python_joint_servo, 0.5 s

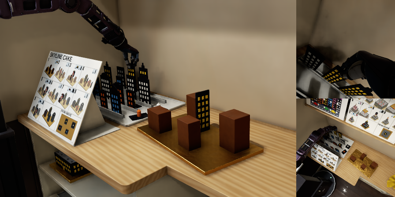R joints 2 98 -80 51 132 -13 39, 130 -782 143, 0 -1 -100, 3 -100 1, 1, tips 13 32 106, 21 46 106, 6 46 106, -8 34 55, -18 33 50. Torso joints 771. Base. Camera -1178 101 486, 76 -57 -31, -61 -79 -8
arm.servo_j([0.043, 1.702, -1.388, 0.883, 2.297, -0.232, 0.688])
arm.gripper.move(0.001)
arm.move_thumb(0.013, 0.032, 0.106)
arm.move_index(0.021, 0.046, 0.106)
arm.move_middle(0.006, 0.046, 0.106)
arm.move_ring(-0.008, 0.034, 0.055)
arm.move_little(-0.018, 0.033, 0.050)
torso.move(0.771)
base.move(0.000, 0.000, 0.000)

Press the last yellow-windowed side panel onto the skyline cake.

arm.servo_j([0.043, 1.701, -1.388, 0.882, 2.297, -0.232, 0.687])
arm.gripper.move(0.000)
arm.move_thumb(0.013, 0.040, 0.103)
arm.move_index(0.020, 0.044, 0.105)
arm.move_middle(0.005, 0.043, 0.104)
arm.move_ring(-0.008, 0.034, 0.052)
arm.move_little(-0.017, 0.033, 0.047)
